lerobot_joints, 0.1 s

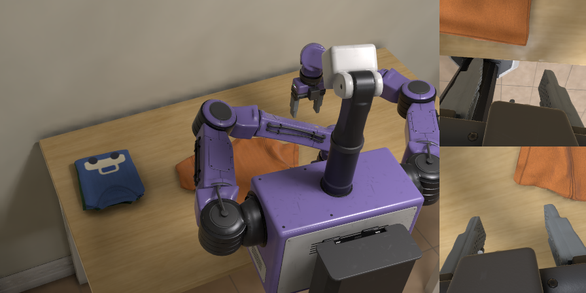R joints 90 34 84 68 -56 -102 -114, 620 -219 159, 0 0 -100, 0 100 0, 69. L joints 100 -8 74 98 -58 -85 129, 300 -140 135, 0 0 -100, 0 -100 0, 66. Torso joints 788. Base. Camera -710 537 1466, 67 -24 -70, -31 -95 3
{"right_j1.pos": 89.8, "right_j2.pos": 33.7, "right_j3.pos": 84.1, "right_j4.pos": 68.0, "right_j5.pos": -56.4, "right_j6.pos": -101.5, "right_j7.pos": -114.5, "right_grip.pos": 73, "left_j1.pos": 99.6, "left_j2.pos": -8.3, "left_j3.pos": 74.4, "left_j4.pos": 98.4, "left_j5.pos": -57.9, "left_j6.pos": -85.5, "left_j7.pos": 129.1, "left_grip.pos": 70, "t1.pos": 788.5, "forward.pos": 0.0, "left.pos": 0.0, "turn_left.pos": 0.0}

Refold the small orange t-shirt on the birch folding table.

{"right_j1.pos": 87.8, "right_j2.pos": 33.4, "right_j3.pos": 83.8, "right_j4.pos": 68.1, "right_j5.pos": -58.4, "right_j6.pos": -98.8, "right_j7.pos": -115.5, "right_grip.pos": 69, "left_j1.pos": 96.9, "left_j2.pos": -8.9, "left_j3.pos": 73.5, "left_j4.pos": 96.8, "left_j5.pos": -60.0, "left_j6.pos": -85.5, "left_j7.pos": 129.2, "left_grip.pos": 67, "t1.pos": 789.2, "forward.pos": 0.0, "left.pos": 0.0, "turn_left.pos": 0.0}
